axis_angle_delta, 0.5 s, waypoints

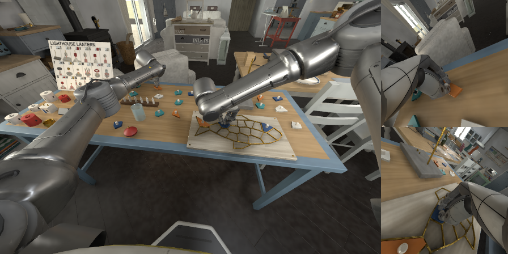R 598 -97 27, 6 -10 -99, 47 -88 12, 3, tips 17 39 135, 27 59 136, 7 57 136, -12 47 61. L 919 343 22, 7 2 -100, -95 -29 -7, 3, tips 17 -39 134, 26 -59 135, 7 -57 135, -11 -47 60. Base. Head 7 45. Camera 136 11 442, 69 9 -71, 13 -99 0

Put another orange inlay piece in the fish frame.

right position: 0.0 0.1 0.6; rotation: 0.43 -0.90 0.05 0.2; gripper: 2.2; thumb: -0.2 -1.1 -0.1; index: 0.0 1.2 0.0; middle: 0.0 1.5 0.0; ring: 0.0 -0.2 0.5
left position: -3.8 -7.6 4.1; rotation: -0.02 0.01 -1.00 20.0; gripper: 0.0; thumb: -0.1 -1.2 -0.4; index: -0.1 0.7 -0.3; middle: 0.0 0.5 -0.2; ring: 0.0 0.0 0.0
base: 0.0 0.0 0.0
